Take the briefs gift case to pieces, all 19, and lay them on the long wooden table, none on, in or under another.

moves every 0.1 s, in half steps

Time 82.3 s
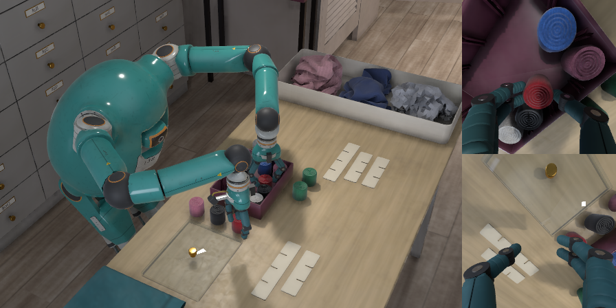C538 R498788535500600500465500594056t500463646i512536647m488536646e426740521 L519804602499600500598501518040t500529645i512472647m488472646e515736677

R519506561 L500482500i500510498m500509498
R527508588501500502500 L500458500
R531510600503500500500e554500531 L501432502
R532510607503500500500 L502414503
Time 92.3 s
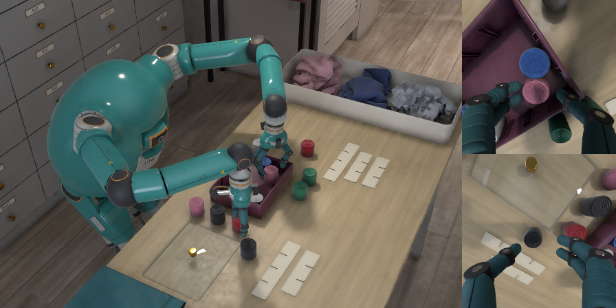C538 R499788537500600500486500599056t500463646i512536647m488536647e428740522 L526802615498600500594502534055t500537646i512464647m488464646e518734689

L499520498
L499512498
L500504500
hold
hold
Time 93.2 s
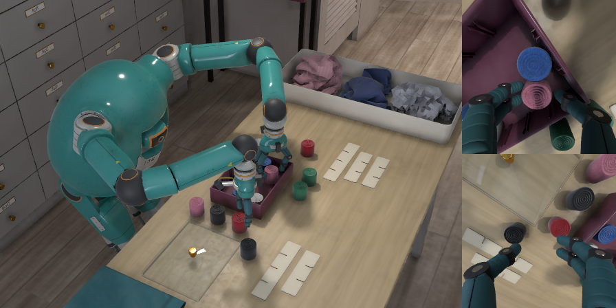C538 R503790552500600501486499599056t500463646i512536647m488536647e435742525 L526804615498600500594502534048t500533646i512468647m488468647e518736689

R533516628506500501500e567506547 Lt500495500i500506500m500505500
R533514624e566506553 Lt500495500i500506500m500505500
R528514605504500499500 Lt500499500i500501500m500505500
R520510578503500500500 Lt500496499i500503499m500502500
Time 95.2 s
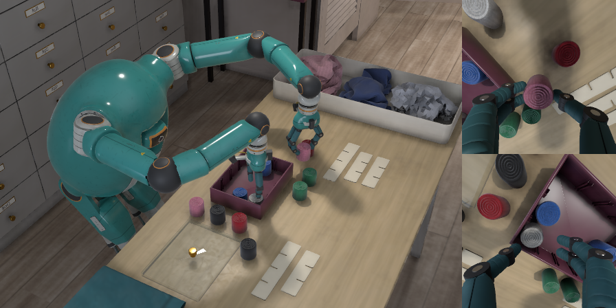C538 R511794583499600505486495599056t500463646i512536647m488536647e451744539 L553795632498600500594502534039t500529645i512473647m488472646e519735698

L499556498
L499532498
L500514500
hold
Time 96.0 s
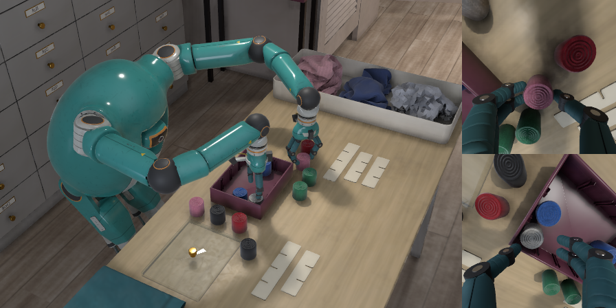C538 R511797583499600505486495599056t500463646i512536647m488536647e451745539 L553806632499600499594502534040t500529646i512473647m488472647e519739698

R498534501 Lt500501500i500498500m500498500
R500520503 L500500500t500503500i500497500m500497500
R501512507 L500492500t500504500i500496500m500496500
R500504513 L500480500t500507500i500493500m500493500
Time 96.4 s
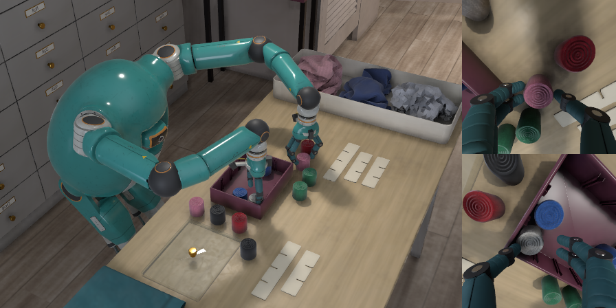C538 R511800584499600505486495599057t500462646i512536647m488536647e451747539 L553805632499600500594502534046t500533646i512469647m488469647e519739698

R498502524 L500460500
R497502535t500502500 L500444500500506500500m500496500
R498502537 L500440500500530500500t500501500
R498502530 L500444500500554500500
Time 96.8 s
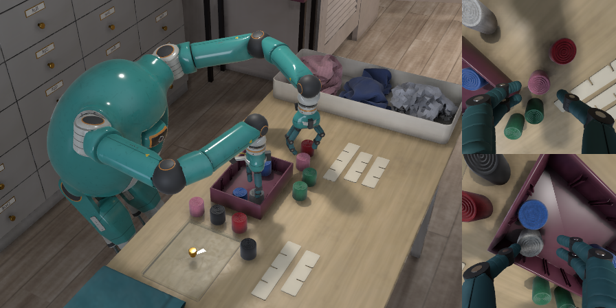C538 R510800591499600505486495599056t500462646i512536647m488536647e453747541 L553793632499600499598501519056t500537646i512464647m488464647e518734698

R499496516t500502500 L498458501499572498500
R500492503 L498474501499578498500
R498494484497502500500 L498486501502566499500
R496502468492502499500 L500492500502548499500e500494497
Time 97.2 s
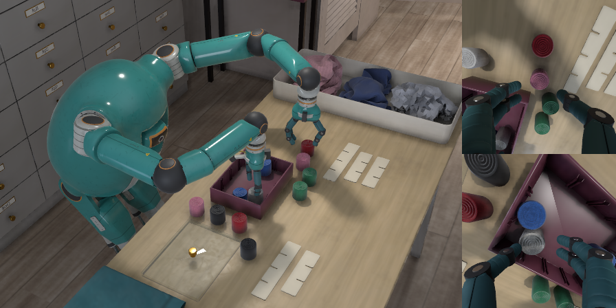C538 R510799589500600503487497599055t500464646i512536647m488536647e454747542 L553788632500600500595500469056t500537646i512464647m488464647e518732699

R495516474t500499500 L500496500500526500500e499494498
R498526491
R502526499
R501518502
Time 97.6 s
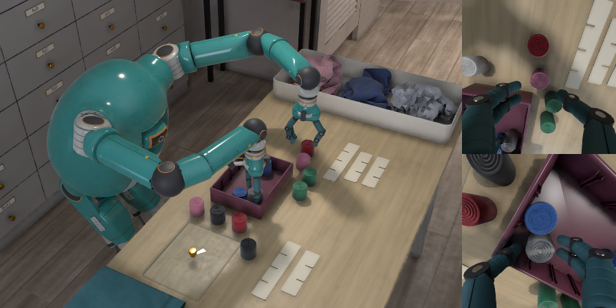C538 R510804587500600501487499599056t500463646i512536647m488536647e453749540 L553787633500600500593500462056t500537646i512464647m488464647e518732699

R500510500
hold
hold
R503500500t500504500i500496500m500496500 L460508491
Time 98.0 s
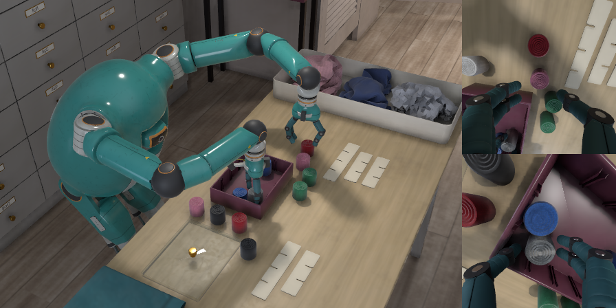C538 R510805587500600501487499599056t500463646i512536647m488536647e453749540 L552788632500600500593500463056t500537646i512464647m488464647e518732699

R506500501t500505500i500495500m500495500 L418516480
R506500501t500505500i500495500m500495500 L391520473
Rt500505500i500495500m500495500 L381522473
R500500500t500505500i500495500m500495500 L394520478
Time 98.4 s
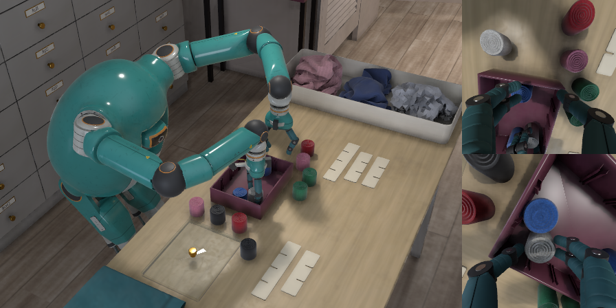C538 R511805587500600501487499599044t500469646i512530647m488530647e453749541 L528792627500600500593500462056t500537646i512464647m488464647e518731701

Rt500505500i500495500m500495500 L421516483e498494491
Rt500501500i500495500m500495500 L457508490500500503500
Rt500503499i500498499m500498499
Rt500508498i500496499m500495499
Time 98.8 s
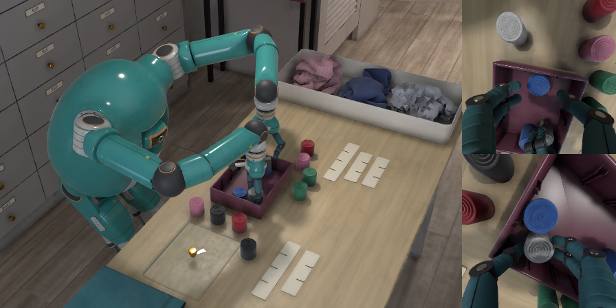C538 R511805587500600501487499599041t500469646i512528647m488528647e453749541 L520794625499600500593501463056t500537646i512464647m488464647e518730700

R500498500t500513496i500493498m500493498
R500492500m500492498
R500482500t500512497i500491498m500491498e500484500
R500460500e501474502
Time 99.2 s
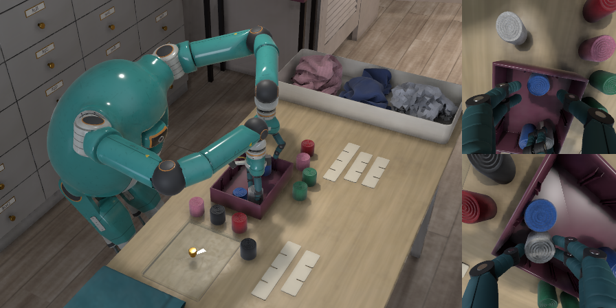C538 R511803587500600501487499599039t500472645i512528647m488528647e453748541 L520794625499600500593501463056t500537646i512464647m488464647e518731700

R500434500e500464503
R499416498e499456506
R496414488
R488442449
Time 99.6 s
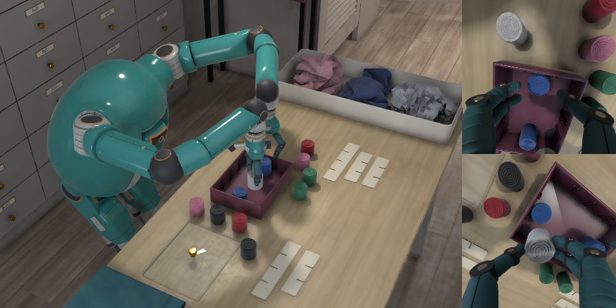C538 R510785585500600501487499599039t500472645i512528647m488528647e452739541 L520794625499600500593501463056t500537646i512464647m488464647e518730700

R481476406 L499502498
R475496383
R473504380e434502445
R474504381e435498452
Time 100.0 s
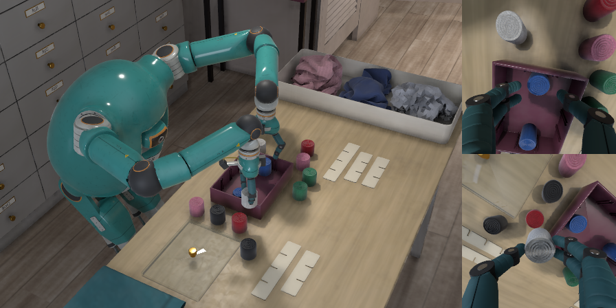C538 R504784560500600502487498599039t500472645i512528647m488528647e441739530 L520794625499600500593501463056t500537646i512464647m488464647e518731700

R474504381e441500460
R474506378e446504466
R474506378e451500472
R474506381
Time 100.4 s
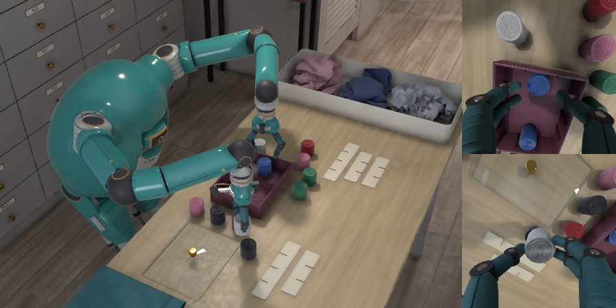C538 R499785534500600502487498599039t500472645i512528647m488528647e428739522 L520794625499600500593501463056t500537646i512464647m488464647e518731700

R474516388
R482542415
R491566449
R496580475
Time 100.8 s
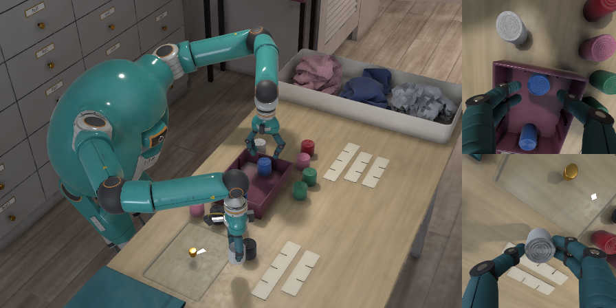C538 R495796518500600501487499599039t500472645i512528647m488528647e422743519 L520794625499600500593501463056t500537646i512464647m488464647e518731700

R498574494
R500554500
R500532500
R500516500
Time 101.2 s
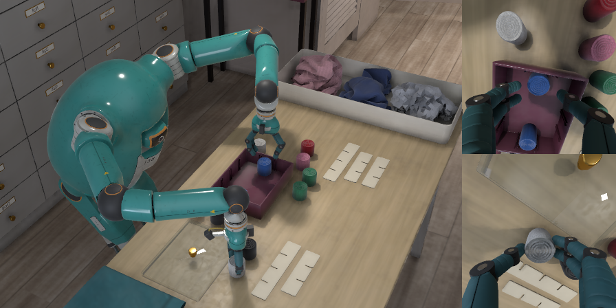C538 R495806517500600501487499599039t500472645i512528647m488528647e422748518 L520794625499600500593501463056t500537646i512464647m488464647e518730700

hold
hold
hold
R501500502t500505499i500495499m500495499 L500516500
Rt500499500i500499500m500499500 L499532498
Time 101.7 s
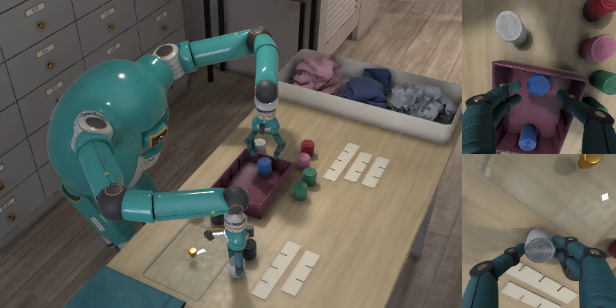C538 R495807517500600501487499599039t500471645i512528647m488528647e422748518 L520795625499600500593501463056t500537646i512464647m488464647e518731700

R500502500t500499500i500502500m500502500 L499540498
R500500500t500498500i500503500m500503500 L500538500
R500492500t500497500i500505500m500504500e500492500 L500530500
R500480500t500494500i500506500m500507500e498482501 L500520500
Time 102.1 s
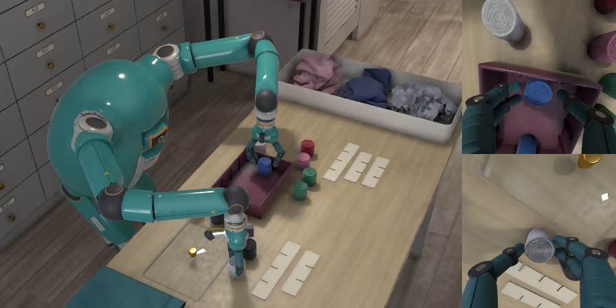C538 R495806517500600501487499599045t500469645i512531647m488531647e422748518 L520803625499600500593501463056t500537646i512464647m488464647e519735699

R500458500e498480501 L500512500
R499440498t500496500m500504500e500474503
R497440500e502478503
R501440502
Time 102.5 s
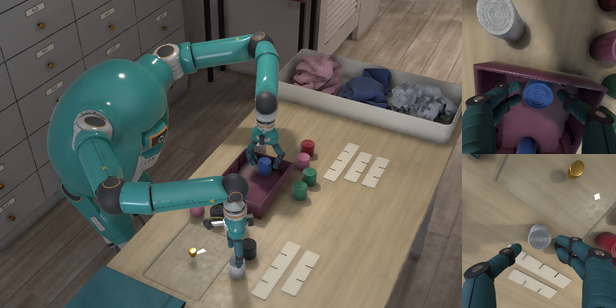C538 R495794517500600501487499599055t500464645i512535647m488536647e422742518 L520804625499600500593501463056t500537646i512464647m488464647e519735699

R498472501
hold
hold
R500500500
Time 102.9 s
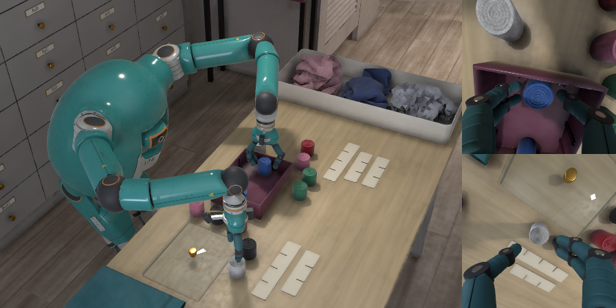C538 R495791517500600501487499599055t500463645i512535647m488536647e422741519 L520804625499600500593501463056t500537646i512464647m488464647e519736699

R501500507500498500500 Lt500496500i500505500m500504500
R503502536500488500500 Lt500495500m500505500
R504504570500476500500 Lt500495500i500505500m500505500
R505506598500468500500 Lt500495500i500505500m500505500
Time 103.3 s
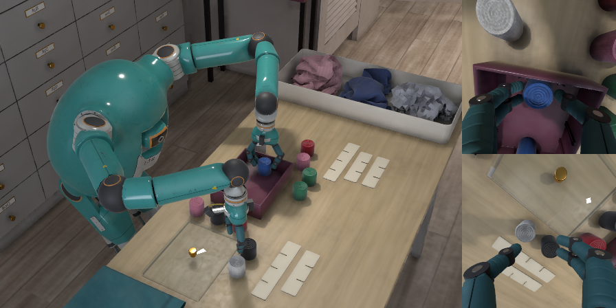C538 R496791528500600501475499597055t500463645i512535647m488536647e423742519 L520804625499600500593501463047t500533646i512469647m488469647e519736699

R505506615500464500500e523498510 Lt500495500i500506500m500505500
R504508623500460500500 Lt500494500i500506500m500505500
R505506625500460500500 Lt500499500i500501500m500505500
R505506625501460502500 Lt500497499i500503499m500502499
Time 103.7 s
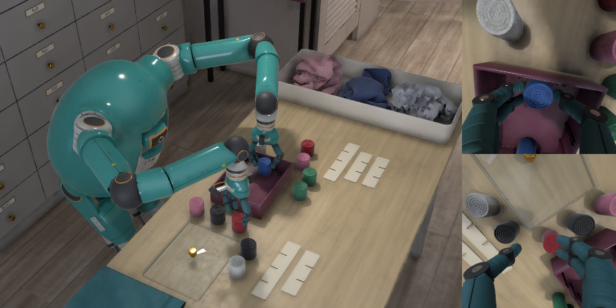C538 R497793554500600500448499585055t500463645i512535647m488536647e429742522 L520804625499600500593501463041t500530646i512471647m488472647e519736699

R506506622501460502500 Lt500492498i500506498m500504499
R505506620500460500500e557500537 L500500500t500488497i500509498m500507498
R505506615500462500500 L500498500t500487497i500509498m500508498
R503506596503470500500 L500492500i500510498m500509498
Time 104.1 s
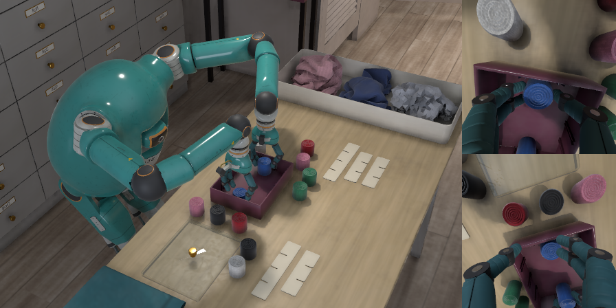C538 R498794577499600500427499569055t500463645i512535647m488536647e442743530 L520804625499600500593501463039t500529646i512472647m488472646e519736699

R501506570503478500500 L500484500
R501502537500488500500 L500460500
R501500512500496500500 L500440500
L500424500
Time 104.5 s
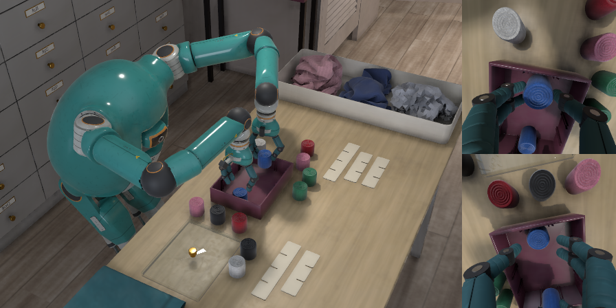C538 R498795587499600501421499561055t500463645i512535647m488536647e447744535 L520794625499600500593501463039t500528646i512472647m488473646e518732700

L502422506e490460503
L523442533e491468527
L545472564
L557502580
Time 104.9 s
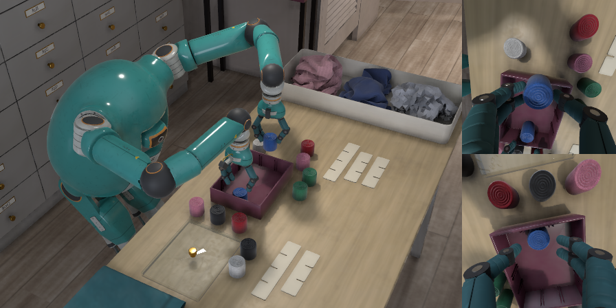C538 R498795587499600501421499561055t500463645i512535647m488536647e447744535 L526784634499600500593501463039t500528646i512472647m488473646e516726706

L556526578
L540554555503500500500
L519572528
L507574509
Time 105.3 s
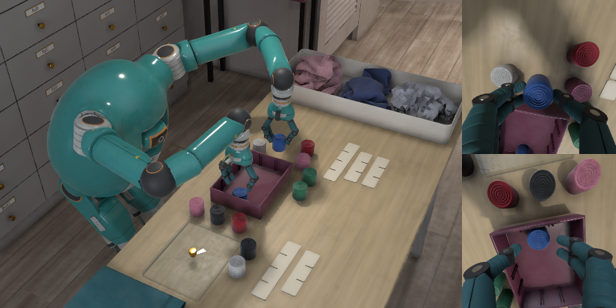C538 R498795587499600501421499561055t500463645i512535647m488536647e447744535 L533796644498600501593502463039t500528646i512472647m488473646e516732716

L501566502
L500548500
L500528500
L499512498
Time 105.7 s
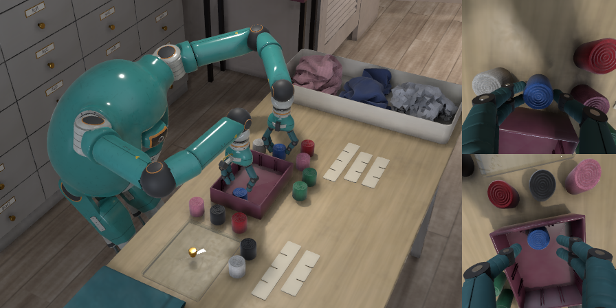C538 R498795587499600501421499561055t500463645i512535647m488536647e447744535 L533805644499600501593502463039t500528646i512472647m488473646e517737716

hold
hold
hold
R501516502 L500502500t500494498i500505499m500504499
R503532500 Lt500501500i500501500m500501500
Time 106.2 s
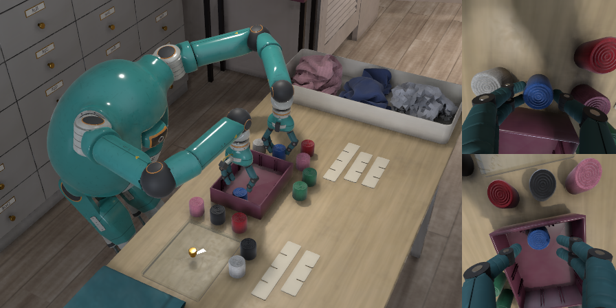C538 R498796587499600501421499561055t500463645i512535647m488536647e447745535 L533806644499600501593501463039t500529646i512472647m488473646e517737716

R503540500500498500500 Lt500502500i500498500m500498500
R501538502 L500498500t500502500i500497500m500497500
R500530500 L500490500t500503500i500496500m500496500
R500520500 L500480500t500503500i500496500m500496500
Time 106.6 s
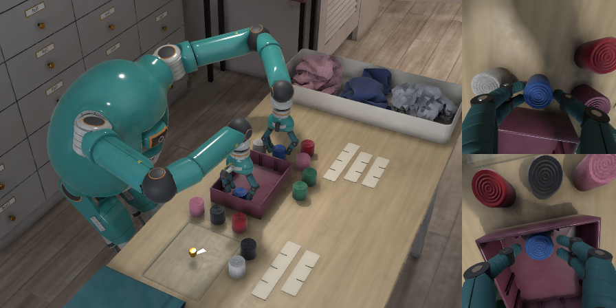C538 R498804587499600501420498560055t500463645i512535647m488536647e447749534 L533805644499600501593501463045t500532646i512470647m488470647e517737716

R500510500e500502500 L501456502t500503500e494474502
Re499496498 L501434504
L500420513
L499418528500500500500
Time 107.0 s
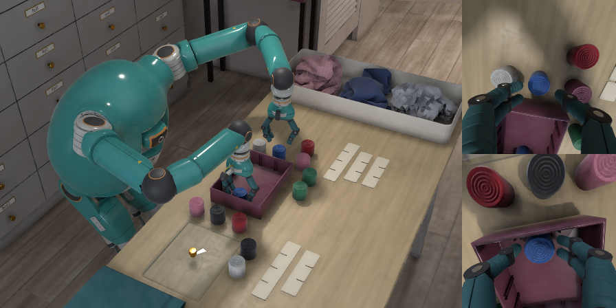C538 R498805587499600501420499560055t500463645i512535647m488536647e447749534 L533792645499600501593501463050t500534646i512467647m488467647e516731718

L500418546
L498426557499500498500
L499436554
L499450541
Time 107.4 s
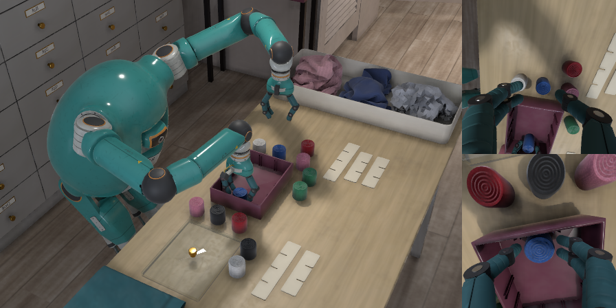C538 R498805587499600501420499560055t500463645i512535647m488536647e447749534 L533776656500600499593500463050t500534646i512467647m488467647e511725728

L500474523
L501492507
hold
hold
Rt500505500i500495500m500495500
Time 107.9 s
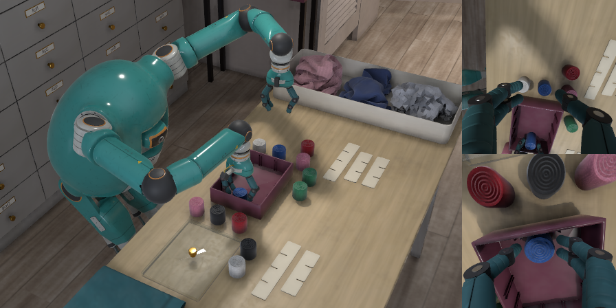C538 R498805587499600501420499560055t500463645i512535647m488536647e447749534 L533772659500600500593500462050t500534646i512467647m488467647e510724730

hold
Rt500505500i500495500m500495500
Rt500505500i500495500m500495500
Rt500505500i500495500m500495500
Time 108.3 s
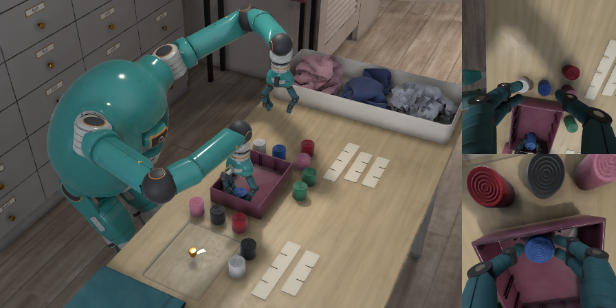C538 R498805587499600501420499560045t500469645i512530647m488531647e447749534 L533772659500600500593500463050t500534646i512467647m488467647e510724730

Rt500505500i500495500m500495500
Rt500499500i500500499m500494500
Rt500504499i500497499m500497499
Rt500509498i500494499m500495499
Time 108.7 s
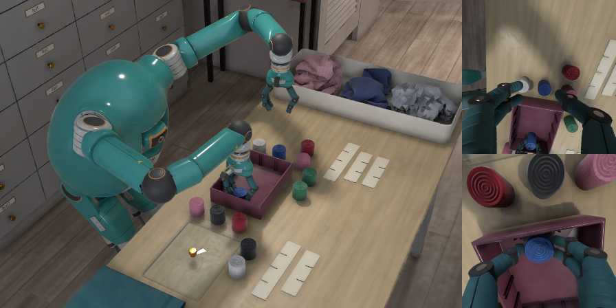C538 R498805587499600501420499560041t500470646i512528646m488527647e447749534 L533772659500600500593500463050t500534646i512467647m488467647e510724730

Rt500513497i500492499m500493498
Rm500492498
Rt500512497i500491498m500491498
R500496500
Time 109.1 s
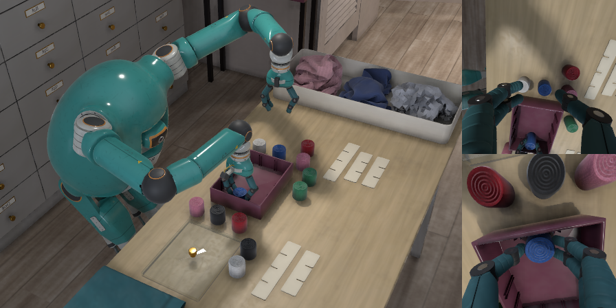C538 R498805587499600501420499560039t500472645i512528647m488528647e447749534 L533772659500600500593500463050t500534646i512467647m488467647e510724730

R500490500
R500472500
R500448500
R499428498
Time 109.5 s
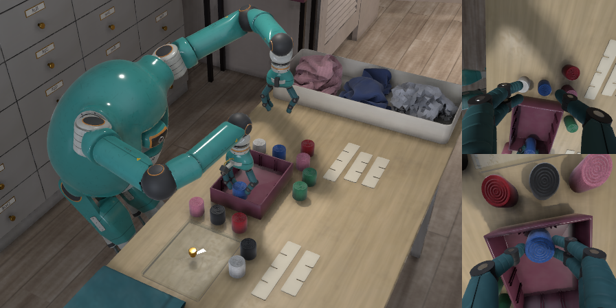C538 R498797587499600501420499560039t500472645i512528647m488528647e447746534 L533772659500600500593500463050t500534646i512467647m488467647e510724730

R499416498
R508428478
R526456439
R540484408
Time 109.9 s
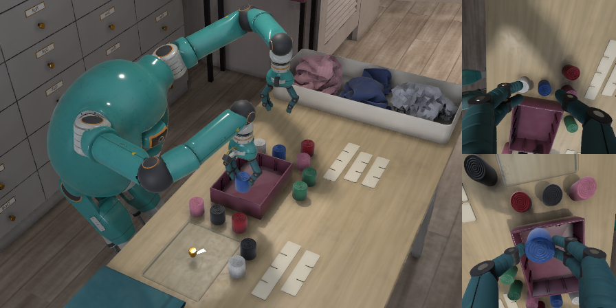C538 R502784578499600501420499560039t500472645i512528647m488528647e446740534 L533772659500600500593500463050t500534646i512467647m488467647e510724730

R545500395e485498487
R545510395e487498490
R543516396
R536536416
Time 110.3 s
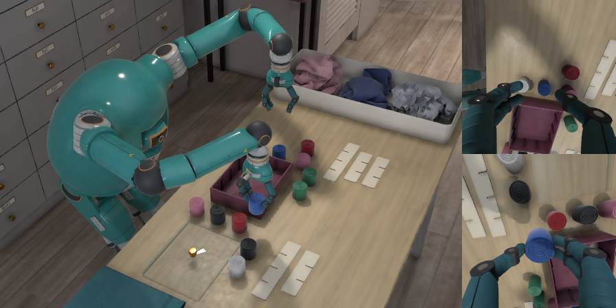C538 R511786558499600501420498560039t500472645i512528647m488528647e443740532 L533772659500600500593500463050t500534646i512467647m488467647e510724730

R522562447
R512576476
R504576492
R502562499
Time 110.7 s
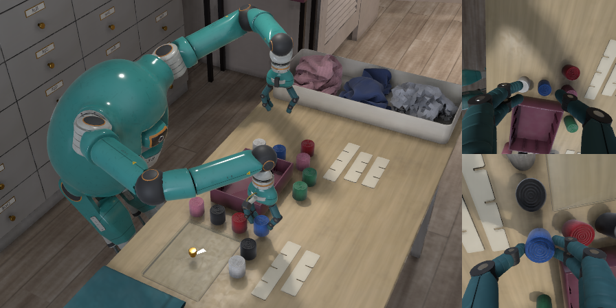C538 R514801551499600501420498560039t500472645i512528647m488528647e444748531 L533772659500600500593500463050t500534646i512467647m488467647e510724730

R501540502
R500520500
hold
R500502500
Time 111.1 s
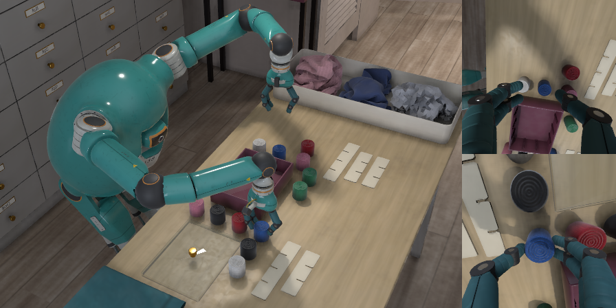C538 R514806551499600501420499560039t500472645i512528647m488528647e443751531 L533772659500600500593500463050t500534646i512467647m488467647e510724730

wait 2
Rt500506499i500495499m500495499
R500502500t500499500i500499500m500499500
Rt500498500i500502500m500502500
R500498500t500498500i500503500m500503500
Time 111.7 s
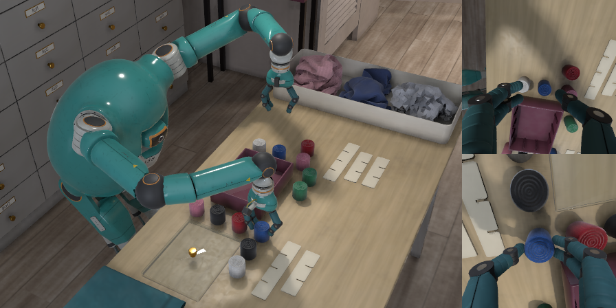C538 R514807551499600501420499560042t500469646i512529647m488529647e443751531 L533772659500600500593500463050t500534646i512467647m488467647e510724730

R500492500t500497500i500504500m500504500
R500480500t500497500i500504500m500504500
R497456500
R496434498i500501500e497464500
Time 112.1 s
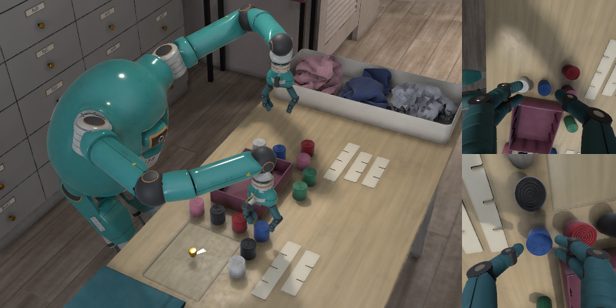C538 R514800551499600501420499560049t500467646i512533647m488533647e443749531 L533772659500600500593500463050t500534646i512467647m488467647e510724730

R488420494e489456496
R476416486e483460491
R462416477e465460481
R451426472500500500500 L500500500
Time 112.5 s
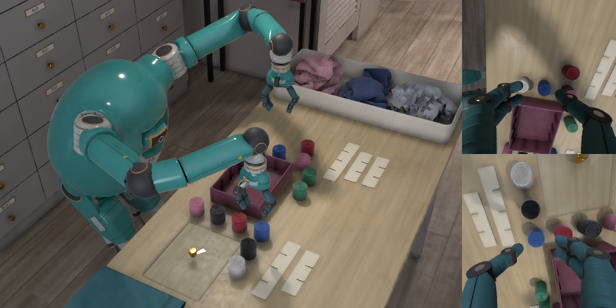C538 R509784548499600500420499560049t500466646i512533647m488533647e439739529 L533772659500600500593500463050t500534646i512467647m488467647e510724730

R455436474
R463452478
R480472487500500500500
hold
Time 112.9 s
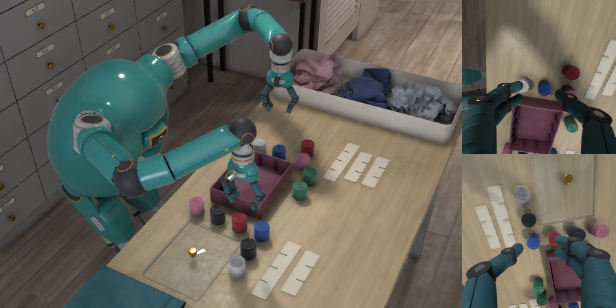C538 R501773543500600500420500560049t500466646i512533647m488533647e432735525 L533772659500600500593500463050t500534646i512467647m488467647e510724730

hold
hold
hold
hold
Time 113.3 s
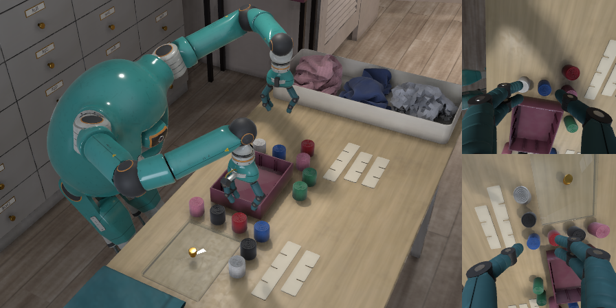C538 R501773543500600500420500560049t500466646i512533647m488533647e432735525 L533772659500600500593500463050t500534646i512467647m488467647e510724730

hold
hold
hold
hold
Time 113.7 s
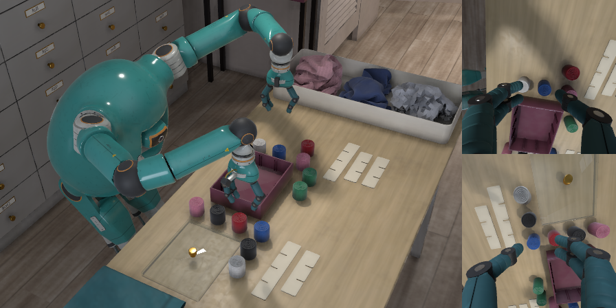C538 R501773543500600500420500560049t500466646i512533647m488533647e432735525 L533772659500600500593500463050t500534646i512467647m488467647e510724730

done
